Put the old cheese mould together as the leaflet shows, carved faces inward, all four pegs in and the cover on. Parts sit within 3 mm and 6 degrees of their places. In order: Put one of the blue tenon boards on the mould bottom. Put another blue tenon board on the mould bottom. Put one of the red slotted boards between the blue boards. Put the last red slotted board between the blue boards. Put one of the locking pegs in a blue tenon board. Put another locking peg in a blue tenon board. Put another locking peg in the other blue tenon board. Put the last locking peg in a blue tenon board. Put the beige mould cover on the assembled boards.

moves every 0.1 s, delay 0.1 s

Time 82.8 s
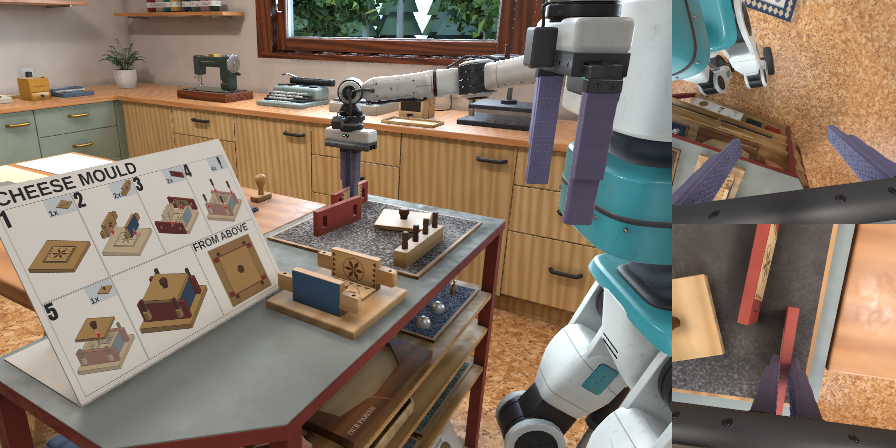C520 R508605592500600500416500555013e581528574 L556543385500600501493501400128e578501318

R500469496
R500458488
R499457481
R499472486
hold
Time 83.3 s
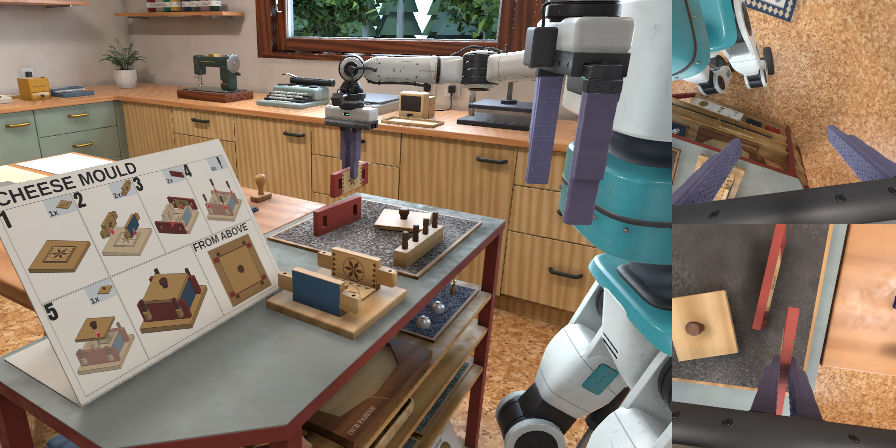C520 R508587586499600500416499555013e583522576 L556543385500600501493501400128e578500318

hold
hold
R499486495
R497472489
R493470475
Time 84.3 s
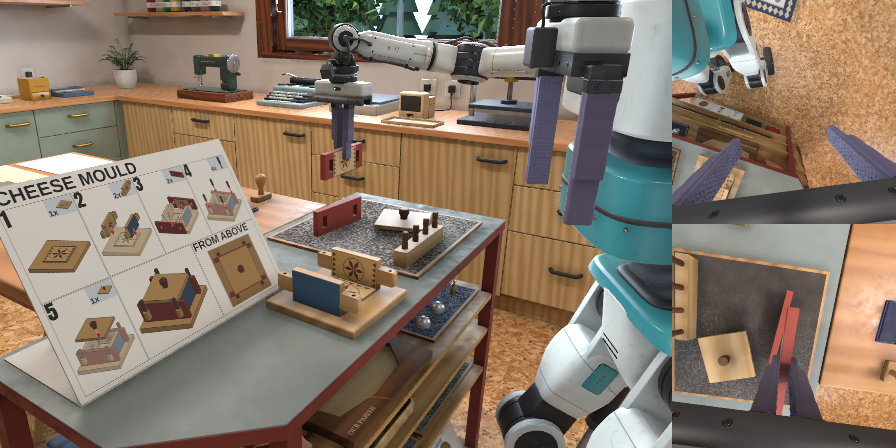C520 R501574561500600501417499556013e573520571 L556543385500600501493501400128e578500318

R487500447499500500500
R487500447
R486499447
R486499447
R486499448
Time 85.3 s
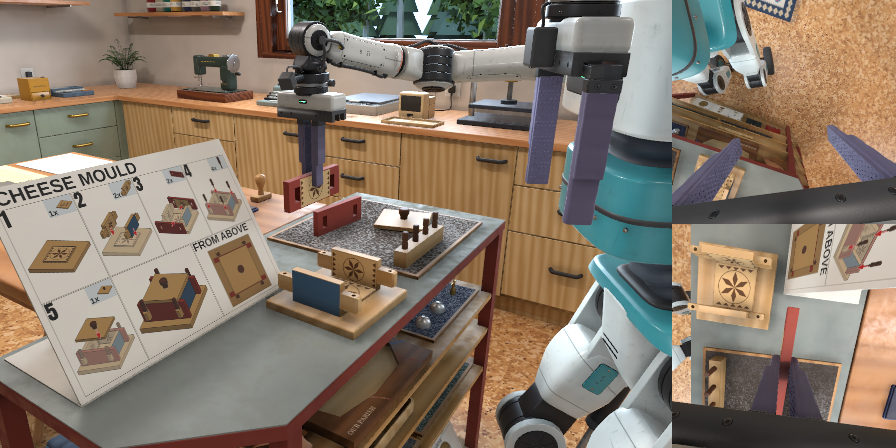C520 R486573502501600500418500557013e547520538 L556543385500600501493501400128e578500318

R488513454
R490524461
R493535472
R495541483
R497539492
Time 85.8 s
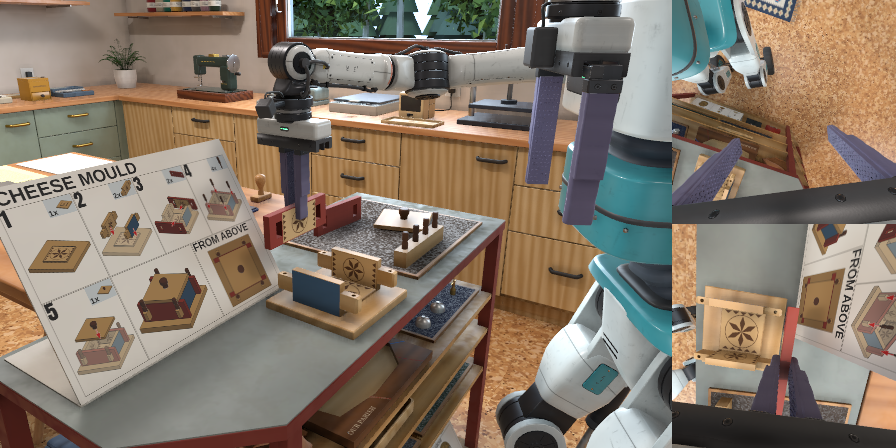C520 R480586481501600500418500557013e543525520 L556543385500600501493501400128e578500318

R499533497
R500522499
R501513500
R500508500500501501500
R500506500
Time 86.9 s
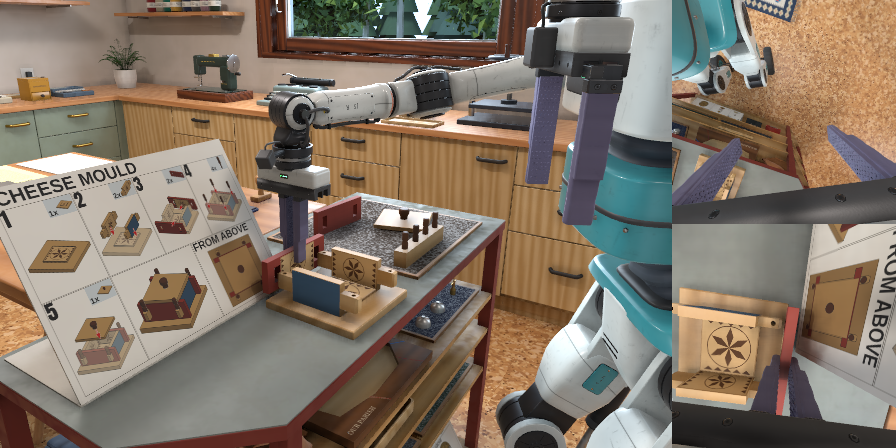C520 R480602479499600500418499557013e544531519 L556543385500600501493501400128e578501318

R502504498
R506502496
R508500495
R506500497
hold
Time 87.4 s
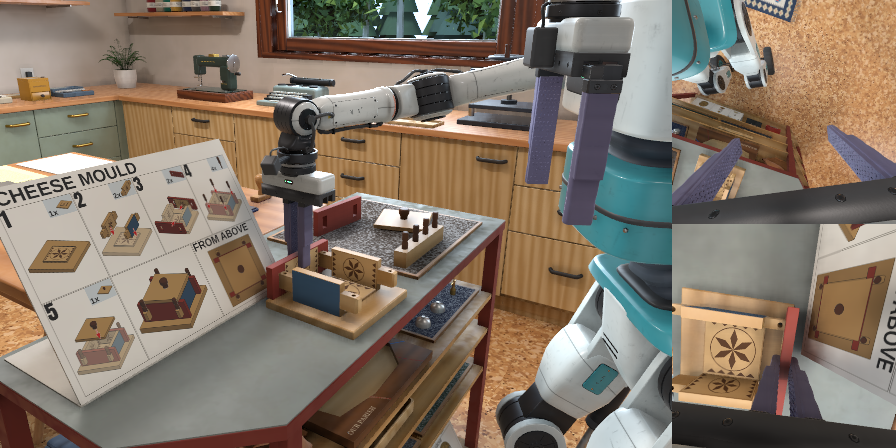C520 R483603477499600500418499557013e544532520 L556543385500600501493501400128e578501318

hold
hold
R505500497
R510500493
R511500492
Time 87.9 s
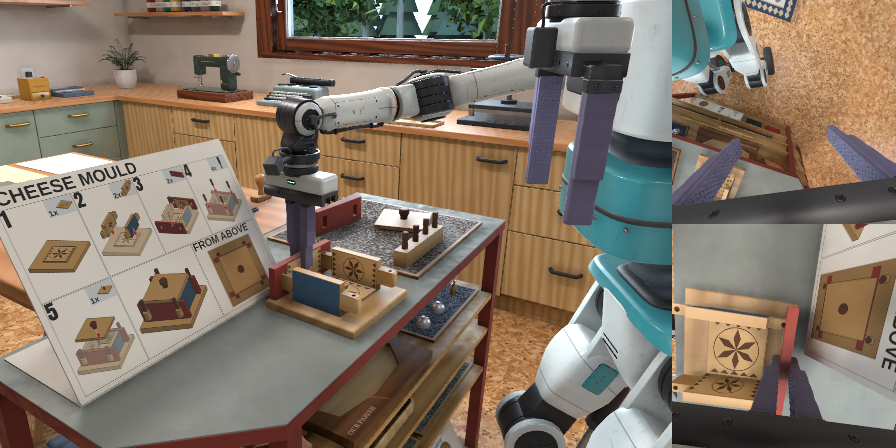C520 R485603476499600500418499557013e545533522 L556543385500600501493501400128e578501318

R510500493
R507500495
R505500497499500499519
hold
R501500499500499500500
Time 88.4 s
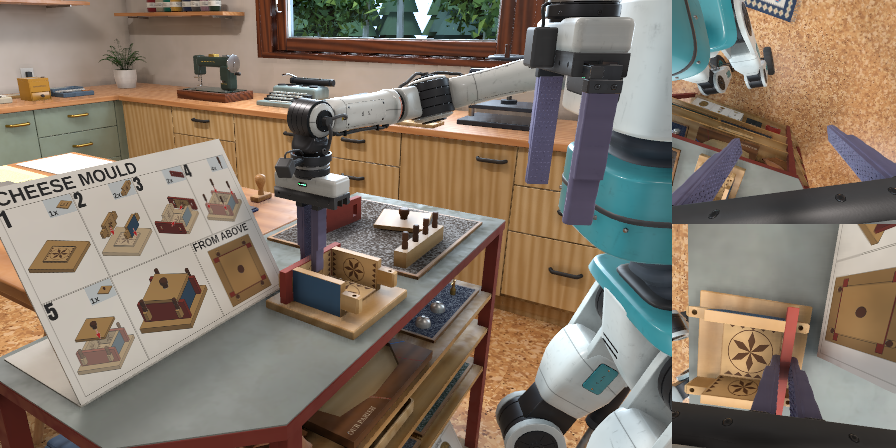C520 R489603473500600500418500557016e545534523 L556543385500600501493501400128e578501318

hold
hold
hold
R500485500
R500472503
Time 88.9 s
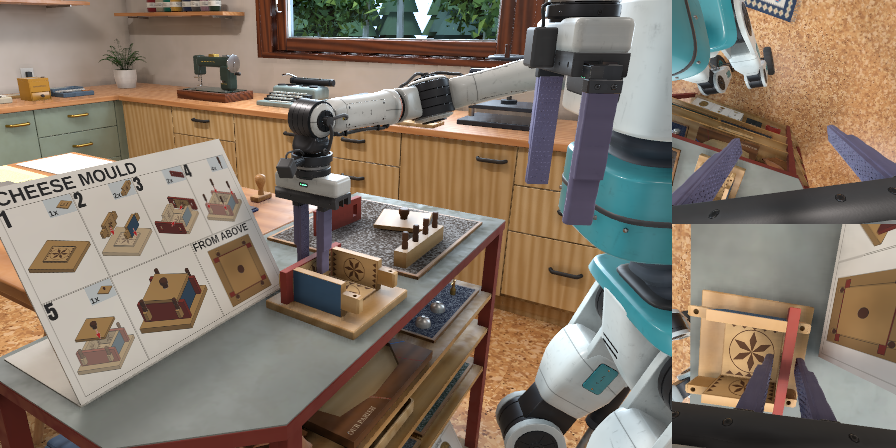C520 R489602473500600500418500557032e545533523 L556543385500600501493501400128e578501318

R503471519500501500500
R506477537
R506488548500502499500
R507497551500502499500
R507500551
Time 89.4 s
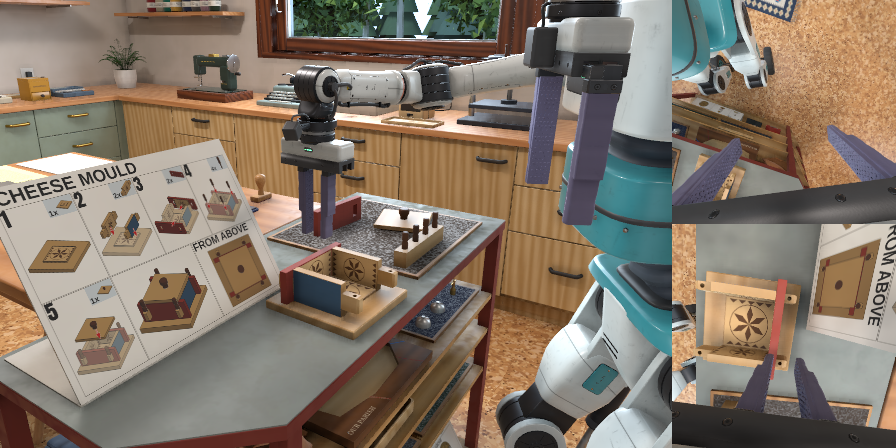C520 R491591490499600500419500559032e550529540 L556543385500600501493501400128e578501318

R507501552500502500500
R507501552
R507501552500501499500
R507501552500502499500
R506501552
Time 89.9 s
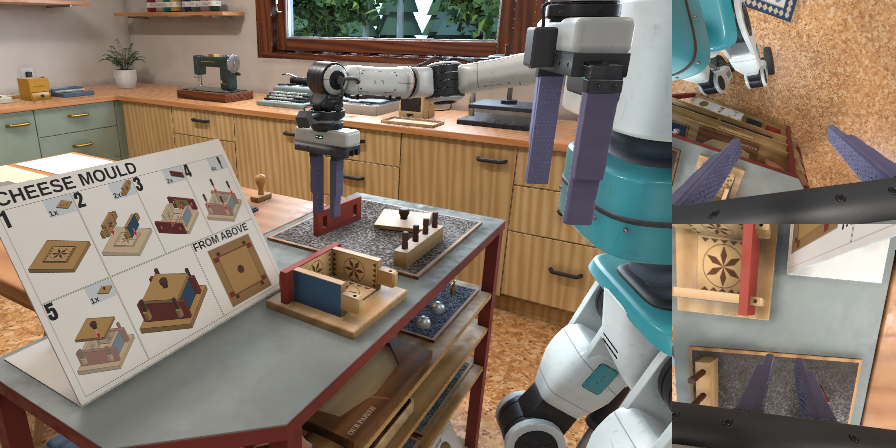C520 R495591519500600500421500561032e561528558 L556543385500600501493501400128e578501318

R507500552500501500500
R508500551501502500500
R508500551501502500500
R508500548
R506504539500501500500
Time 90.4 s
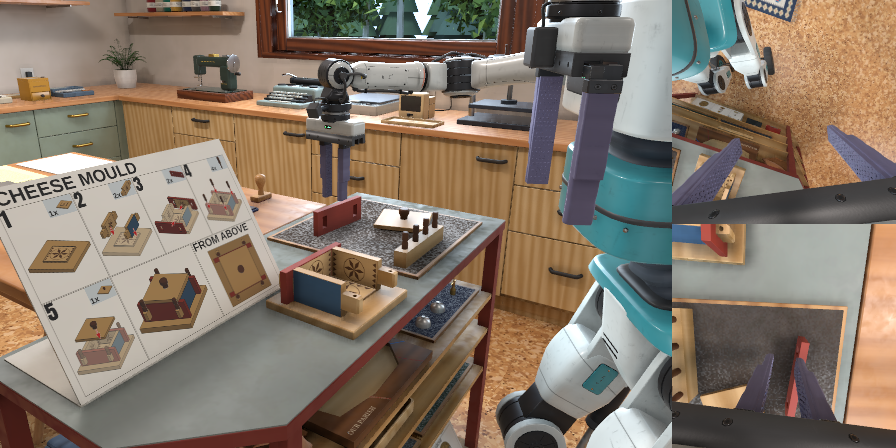C520 R499591548499600500422500563032e573526569 L556543385500600501493501400128e578501318

R503507527500501500500
R501505513
R501502503
hold
hold
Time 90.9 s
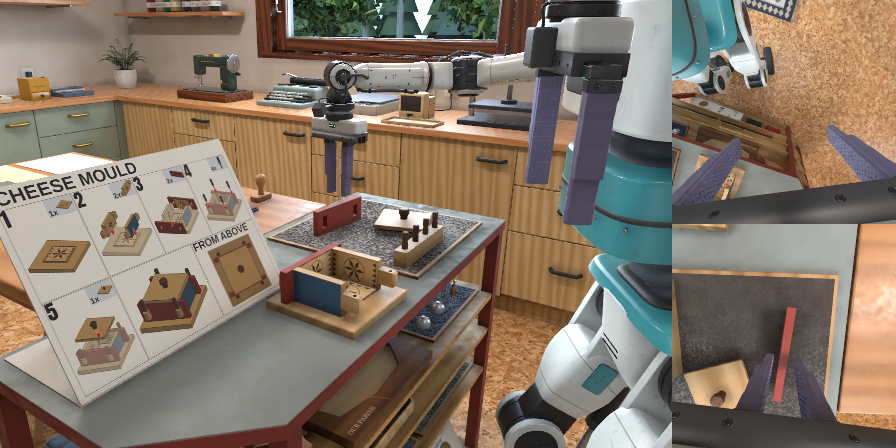C520 R501593557499600500423500564032e575526571 L556543385500600501493501400128e578501318

R499511500
R499521500500501500500
R500524500
R500521500
R500515500
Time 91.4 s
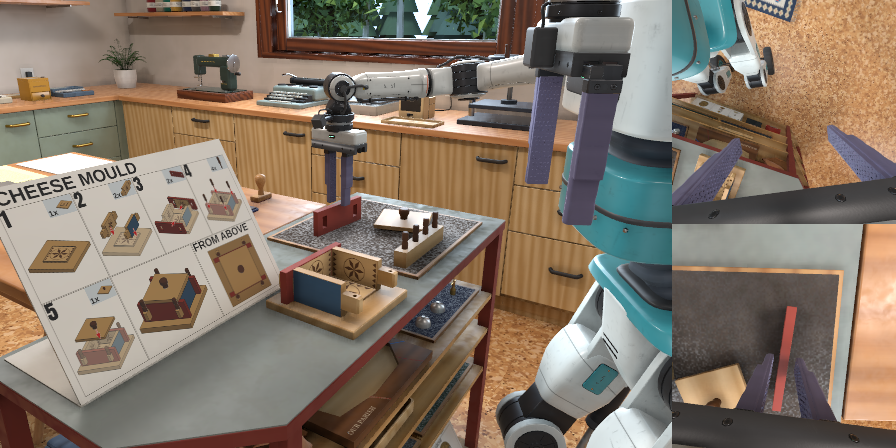C520 R501602558500600500424500565032e575530570 L556543385500600501493501400128e578501318

R499509500
R500504500
hold
R500500500500500500468
hold
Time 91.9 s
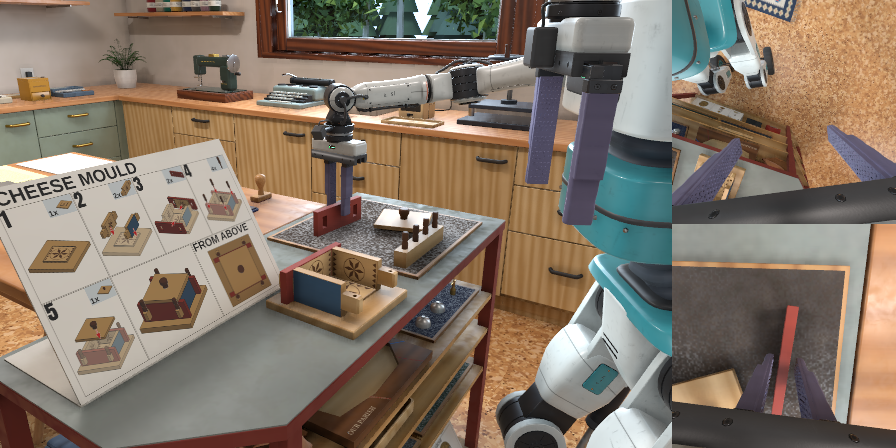C520 R500605558500600500424500565032e574531570 L556543385500600501493501400128e578501318

R500500500
hold
hold
hold
hold
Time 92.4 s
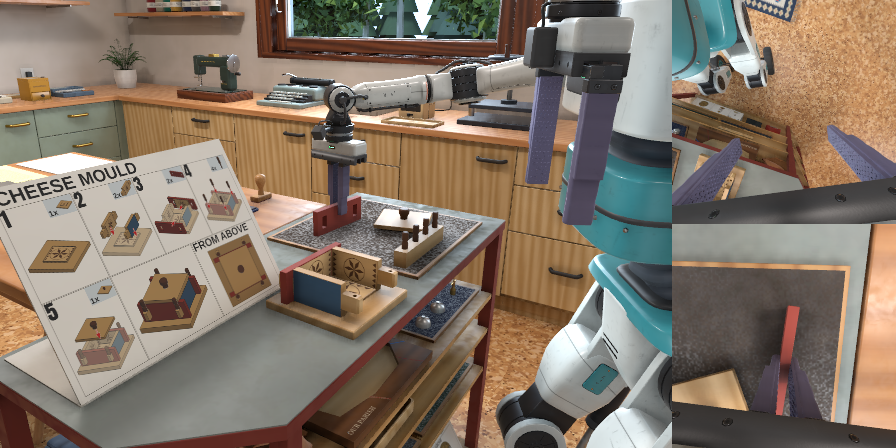C520 R500605558500600500424500564013e574531569 L556543385500600501493501400128e578501318

hold
R500485499
R501470496
R502460488
R503459482500499500500
R502473487
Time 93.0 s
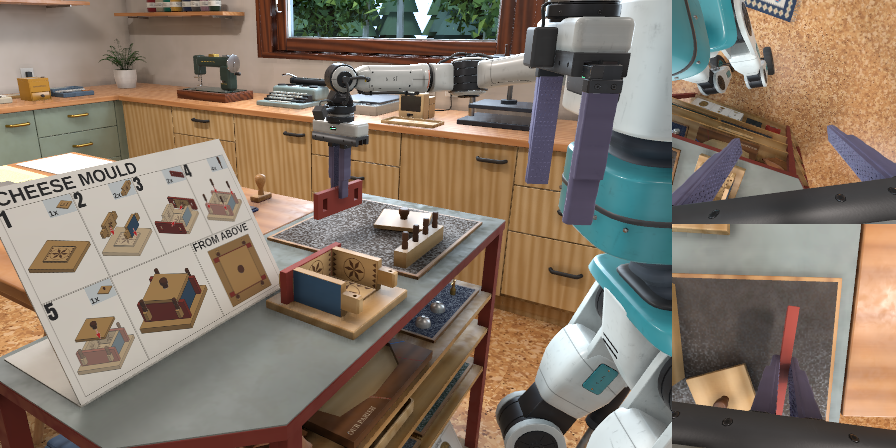C520 R501589553499600500423499564013e575525571 L556543385500600501493501400128e578500318

R501491496500500499500
hold
R500501500
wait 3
R500500499
hold
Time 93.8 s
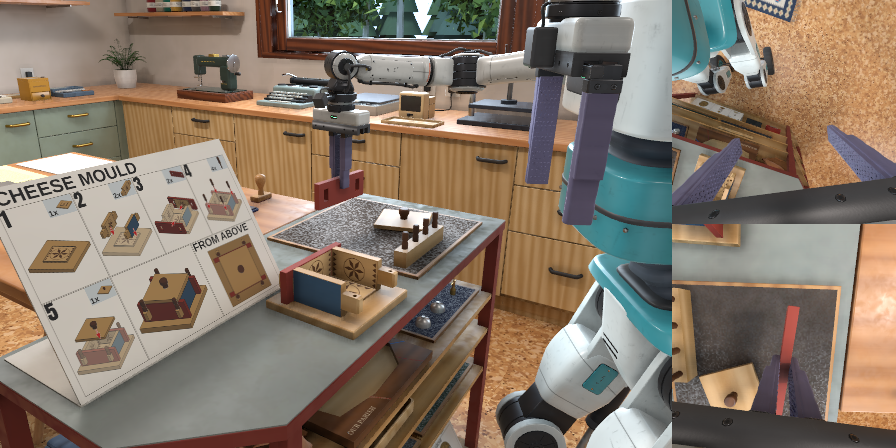C520 R501587552500600500423500564013e574525571 L556543385500600501493501400128e578500318

hold
hold
R502490491
R504480480
R507482467500499500500
R509489455
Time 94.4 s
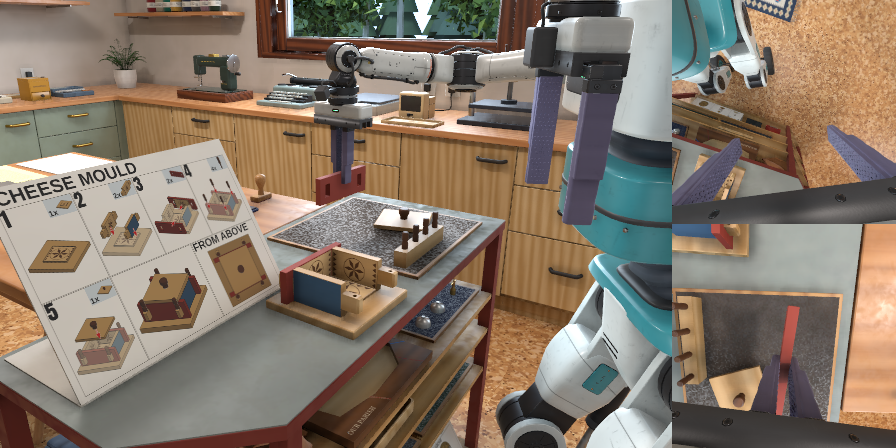C520 R503581543499600500423500563013e573523570 L556543385500600501493501400128e578500318

R509495450500499500500
R509497449500499500500
R510499448499499499500
R510500448499498499500
R510500448
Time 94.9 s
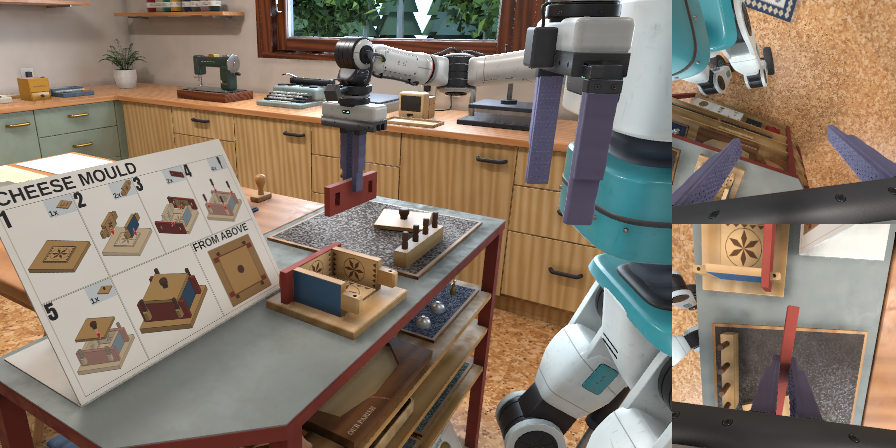C520 R509580514500600500421500562013e565525563 L556543385500600501493501400128e578500318

R509500449500499500500
R509500449500499500500
R510500448499499500500e480498474
R510500448499498500500e481493474
R509499449
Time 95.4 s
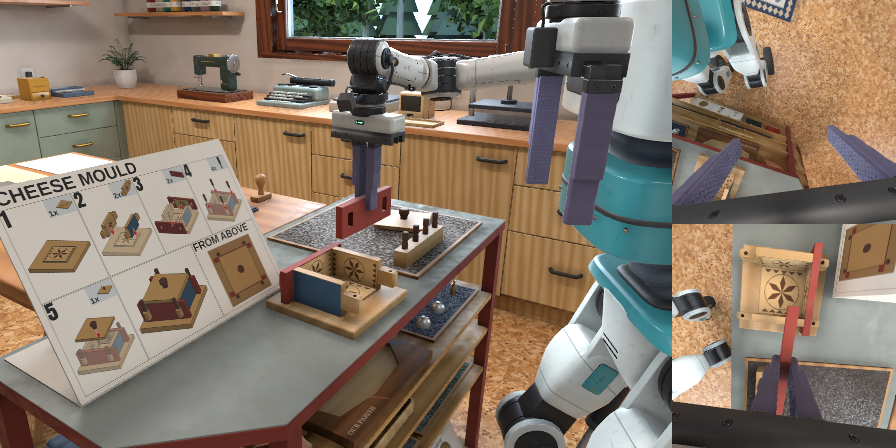C520 R514580486500600500420500560013e553525548 L556543385500600501493501400128e578500318

R509499449500499500500
R509500449500499500500
R510503450
R509509453499499500500
R507522465
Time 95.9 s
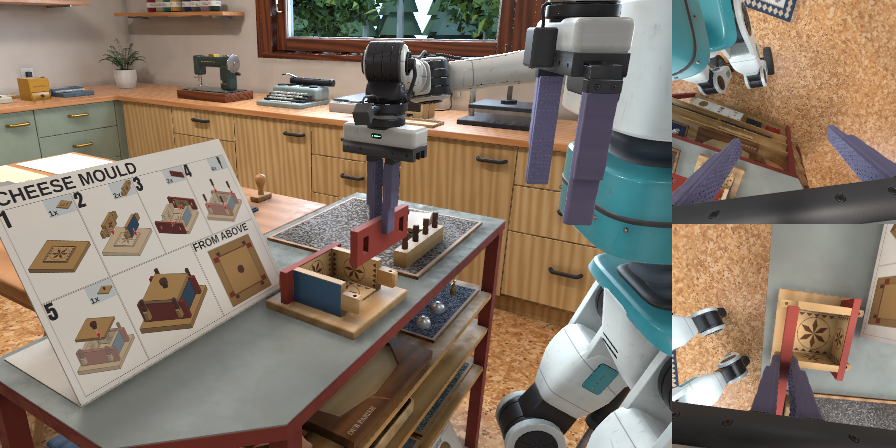C520 R519582458500600501419500558013e544526527 L556543385500600501493501400128e578500318

R505533478499499501500
R502535490
R500531497
R500522500
R500513501500500500500
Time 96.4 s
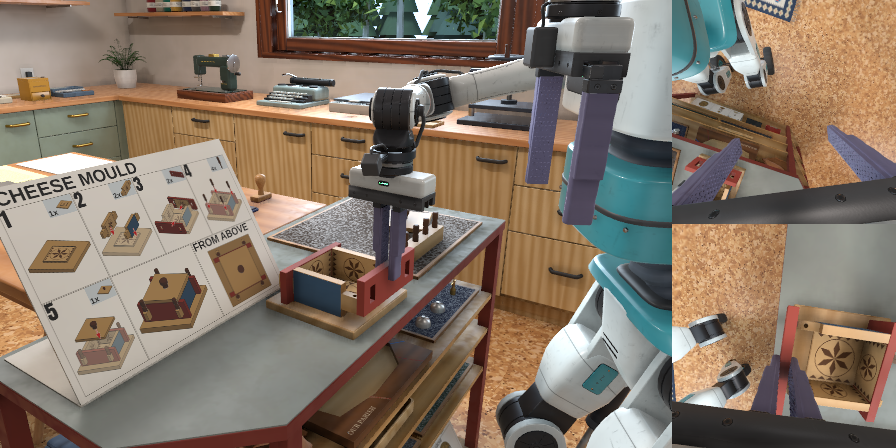C520 R520598452499600500418500557013e545534523 L556543385500600501493501400128e578500318

R500508500
R499505500
R499503500
R500501500
hold
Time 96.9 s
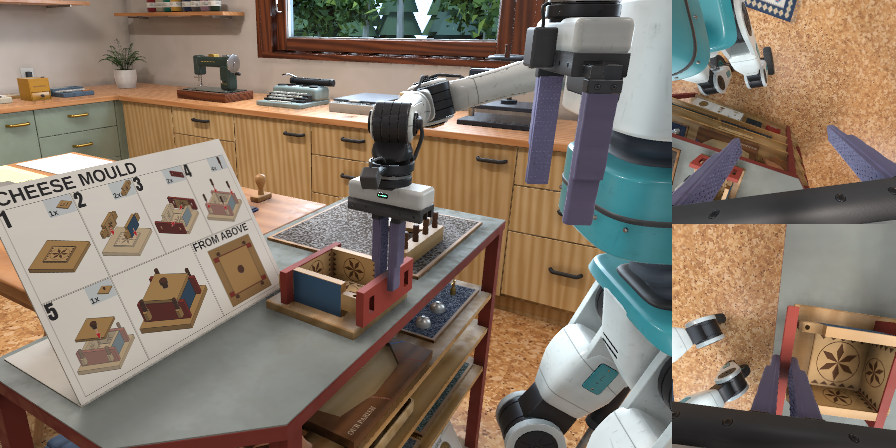C520 R520601452500600500418500557013e546535522 L556543385500600501493501400128e578500318

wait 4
R500499501
hold
hold
hold
R499503500
R498505500
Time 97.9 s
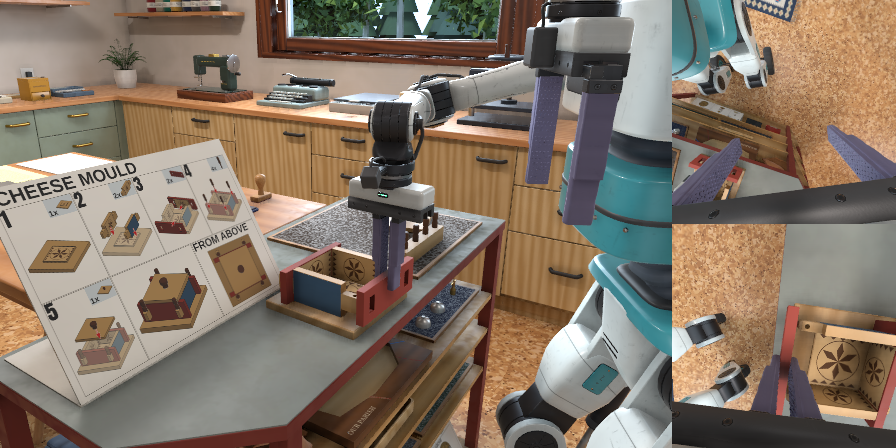C520 R520601452500600500418500557013e546535523 L556543385500600501493501400128e578500318

R498505500
R498504501
R495503504
R492501506
R494501505
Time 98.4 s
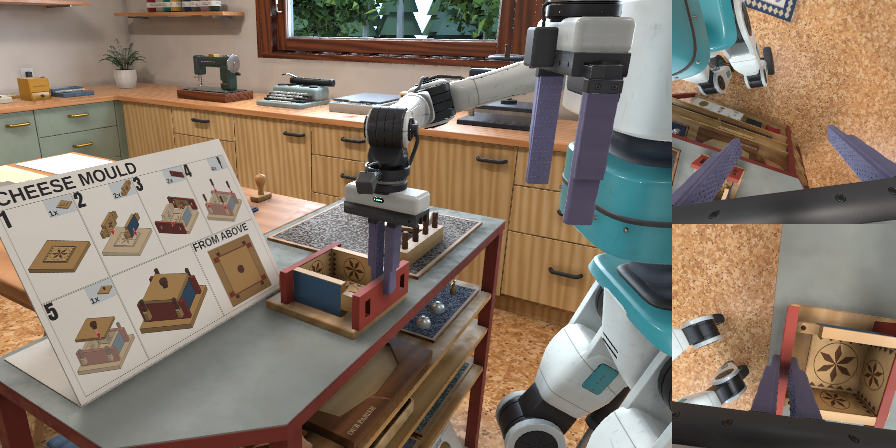C520 R518603453500600500418500557013e546536523 L556543385500600501493501400128e578500318

hold
hold
hold
R495501504
R491501507
R489501508
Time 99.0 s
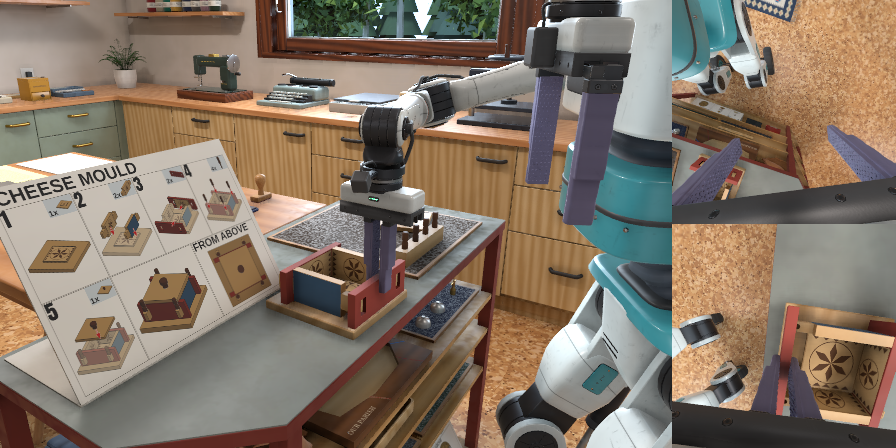C520 R516603455500600500418500557013e546535524 L556543385500600501493501400128e578500318

R489501508
R492501506
R495501504500500500519
R497501502
hold
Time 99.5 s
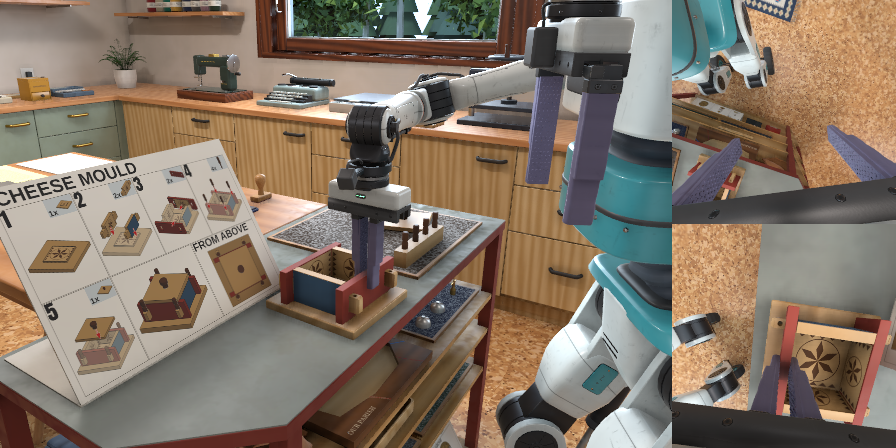C520 R512603458500600499418500557013e546535525 L556543385500600501493501400128e578500318

hold
hold
hold
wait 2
R500487500
R501474501500500500503
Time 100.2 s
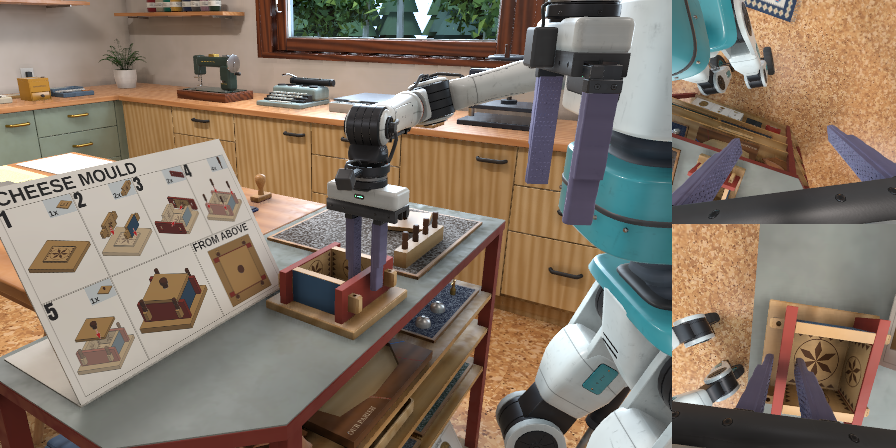C520 R512603458500600500418500557032e546534525 L556543385500600501493501400128e578500318

R504468508
R509469518
R515479530
R519491539501500500495
R520498542
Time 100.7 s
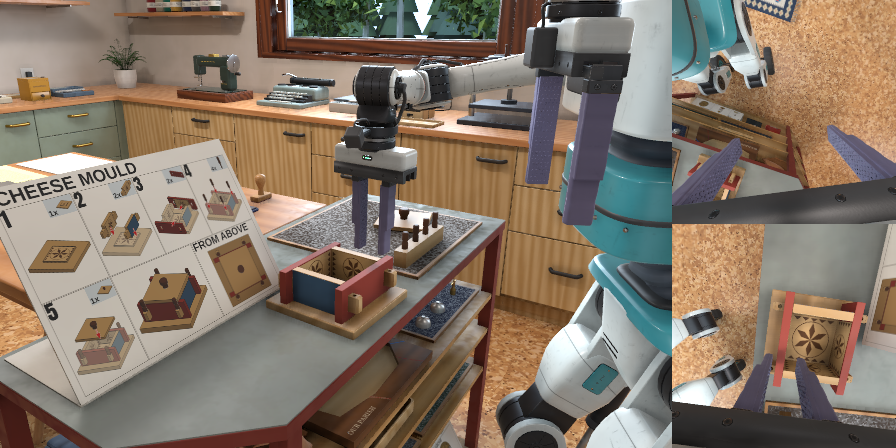C520 R517588468499600500418499557035e549528538 L556543385500600501493501400128e578500318

R521501542500500499500
R521501542500500499505
R521501543
R521501542
R520502539
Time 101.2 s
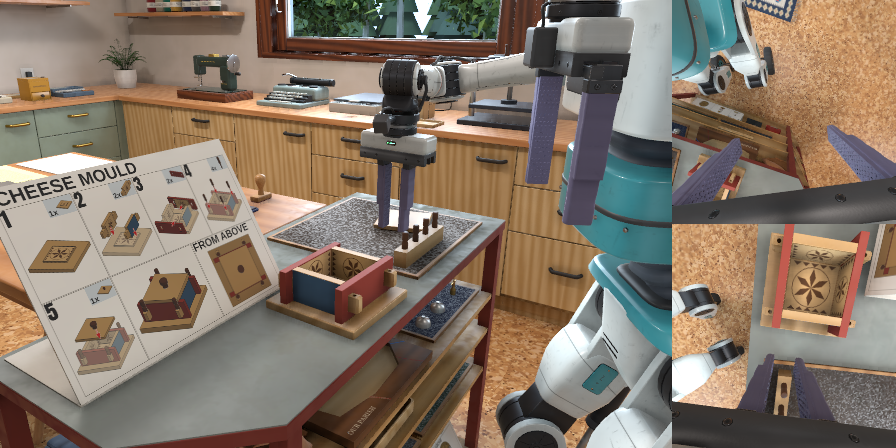C520 R528588492499600500418499557030e564528561 L556543385500600501493501400128e578501318

R515506530
R510508520
R505506510
hold
hold
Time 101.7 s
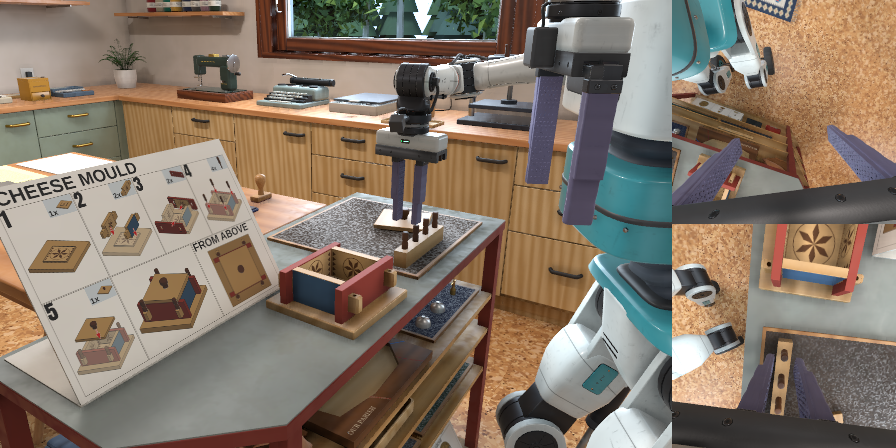C520 R534591503499600500418499557030e572528568 L556543385500600501493501400128e578500318

hold
R499508500
R499515501
R499517501
R499515500
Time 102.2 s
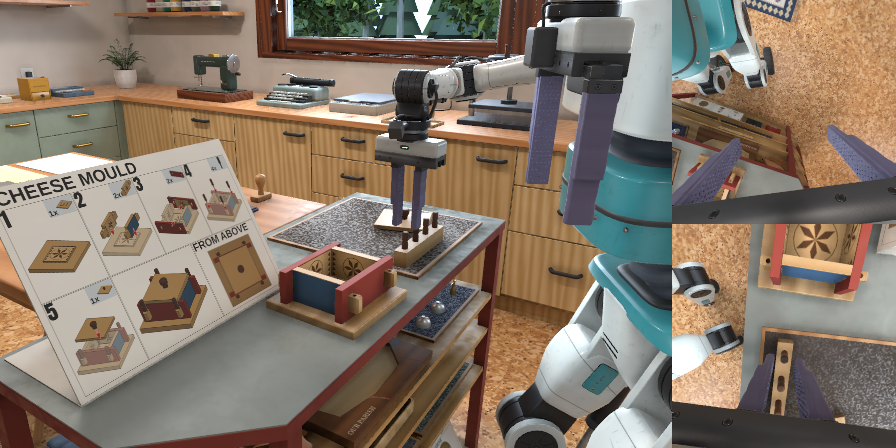C520 R534595504500600500418500557030e572530568 L556543385500600501493501400128e578500318

R500512500
R500508500
hold
R500501500
R500500500500500500470
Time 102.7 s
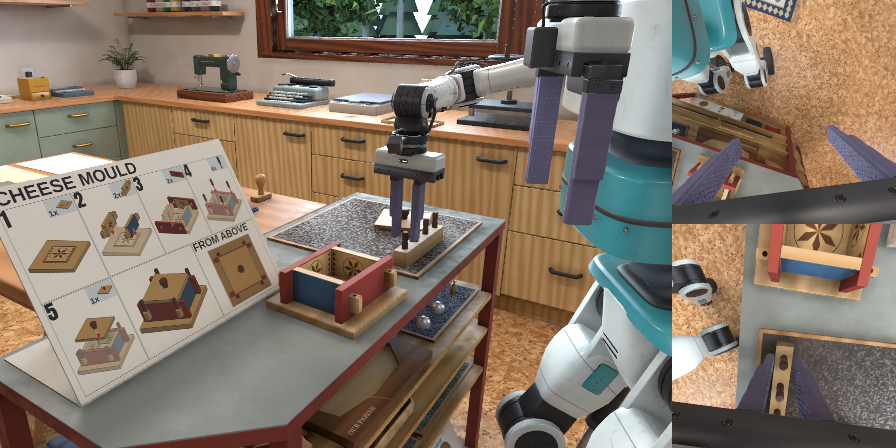C520 R534600504499600500418500557030e573531568 L556543385500600501493501400128e578500318

hold
hold
hold
hold
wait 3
R500487500
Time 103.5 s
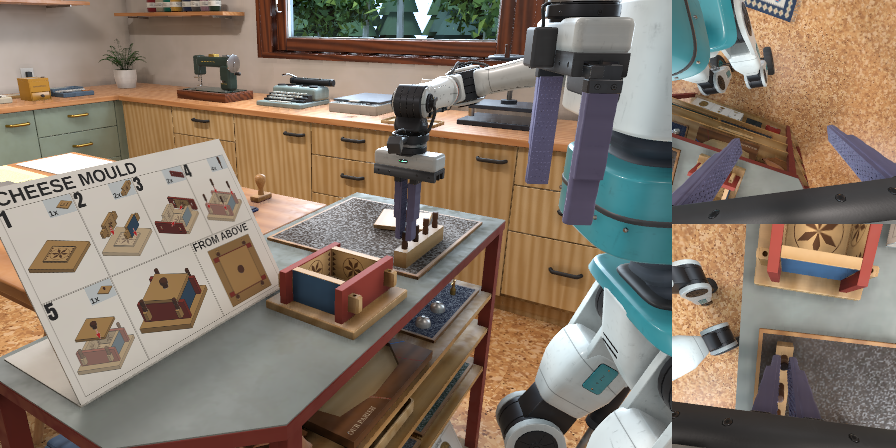C520 R534600504500600500418500557011e573531568 L556543385500600501493501400128e578500318

R499472500
R495462497
R491460494
R494475495
R498492498
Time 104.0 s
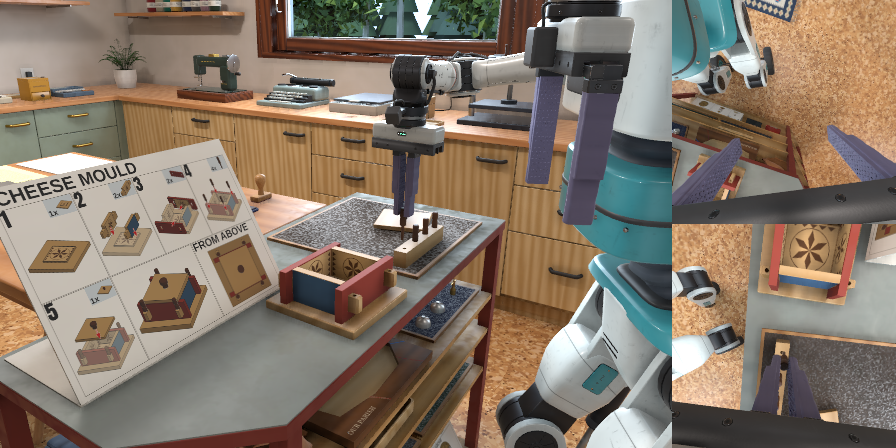C520 R531583502499600500418499557011e569525566 L556543385500600501493501400128e578500318

hold
hold
R493493495
R484486489
R472489480
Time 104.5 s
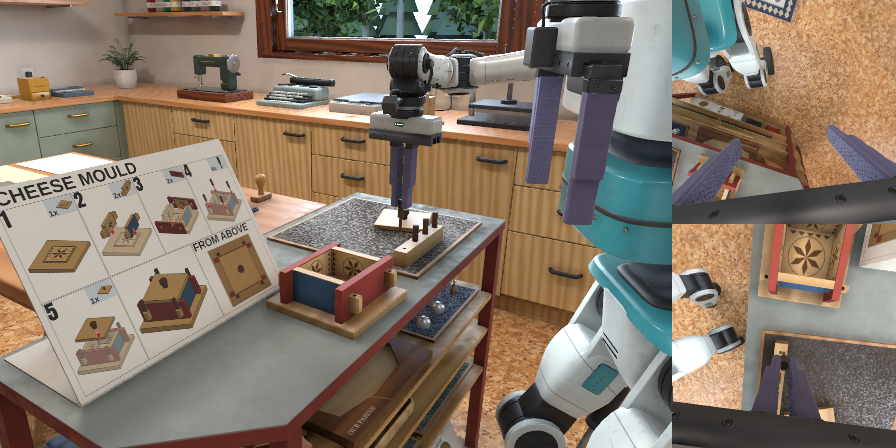C520 R529581500500600500418500557011e565524563 L556543385500600501493501400128e578500318

R463495473
R459499471
R458499472
R458500472
R458501471
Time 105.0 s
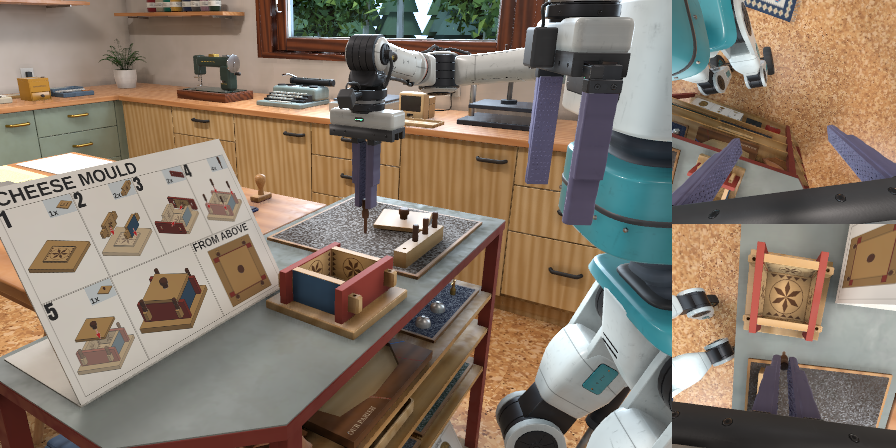C520 R508578486501600500418501557011e550522543 L556543385500600501493501400128e578500318

R458500471
R458499471
R459500472
R462502473
R468504478
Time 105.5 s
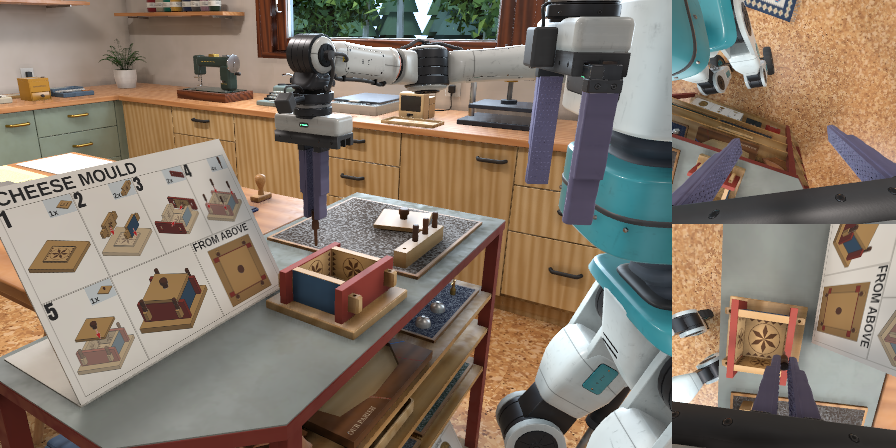C520 R486578470501600500418501557011e541518515 L556543385500600501493501400128e578500318

R475507484
R485508491
R494509498
R498509501
R500508501
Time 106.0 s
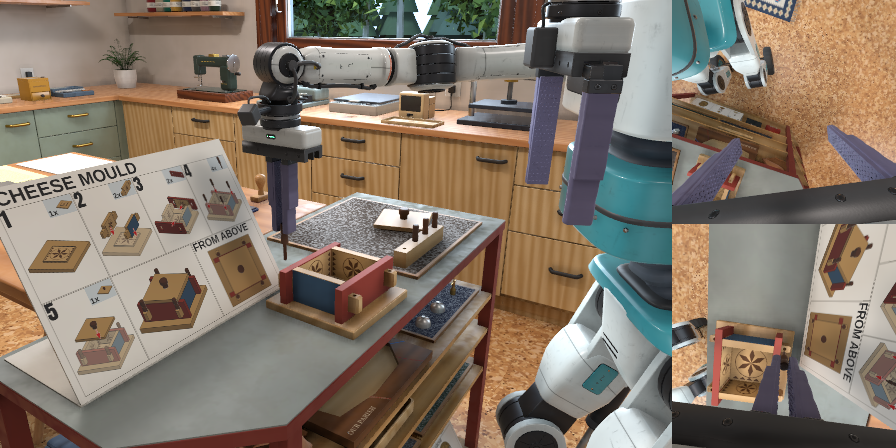C520 R477582464500600500418500557011e541518503 L556543385500600501493501400128e578500318

hold
hold
hold
R499504501
R499508501
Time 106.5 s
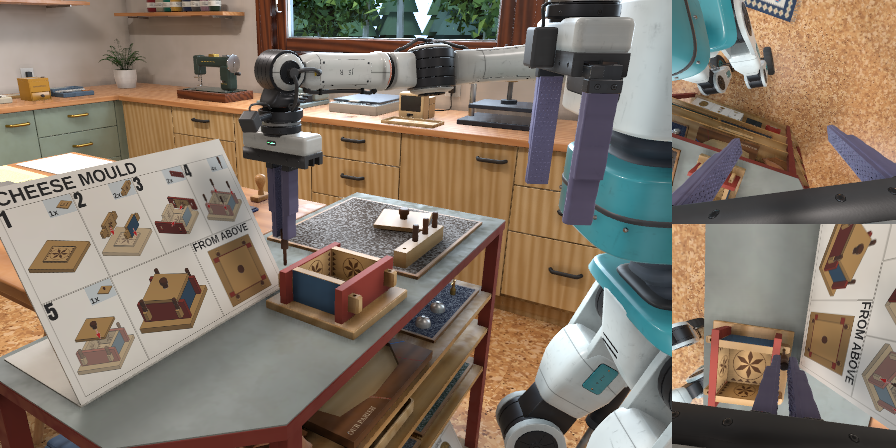C520 R477584464499600500418500557011e541518503 L556543385500600501493501400128e578500318

R500509500
R500508500
R500508500
R500507500
R500505500
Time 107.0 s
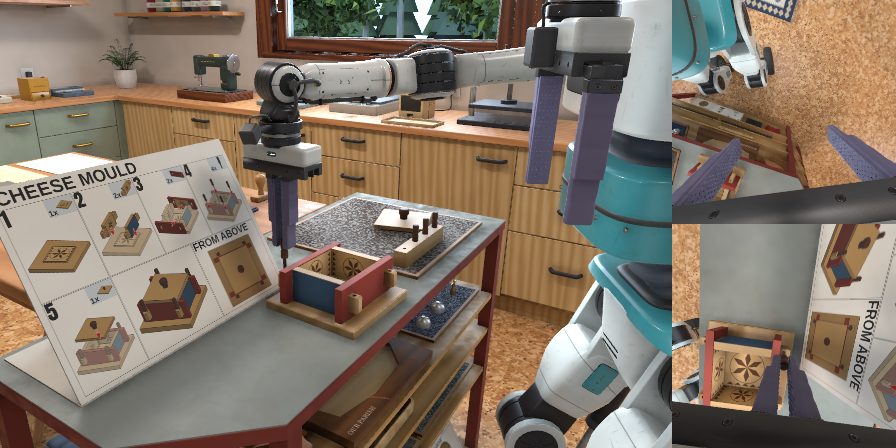C520 R477589464500600500418500557011e541521503 L556543385500600501493501400128e578500318

hold
hold
hold
R500506500
R500512500
R501514499
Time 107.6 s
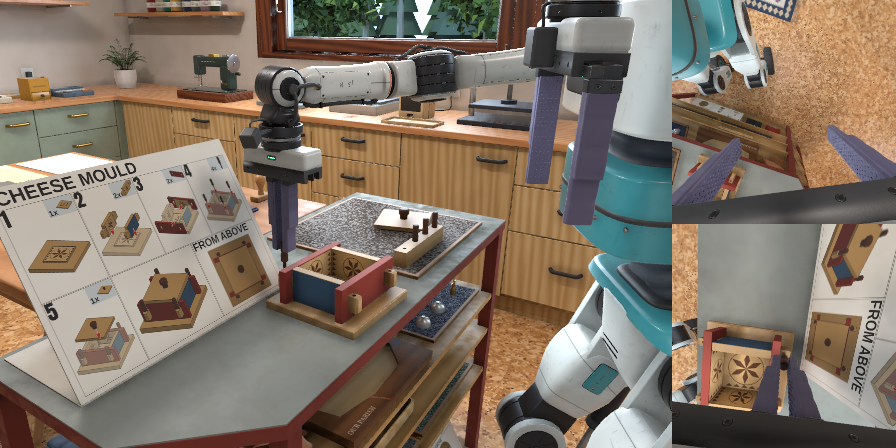C520 R477591464500600500418500557011e542522502 L556543385500600501493501400128e578500318

R501511499
R500508499
R500505500500500500518
hold
hold
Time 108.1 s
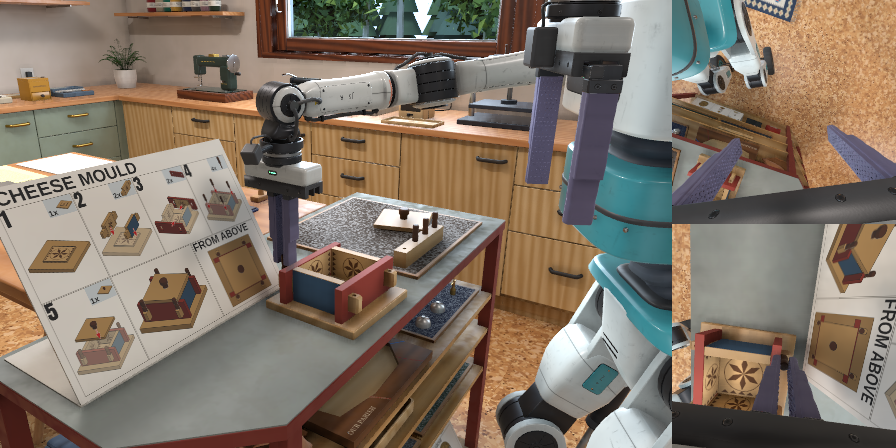C520 R477596464499600500418500557011e542524502 L556543385500600501493501400128e578500318

hold
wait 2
R500500500
hold
hold
R500486500
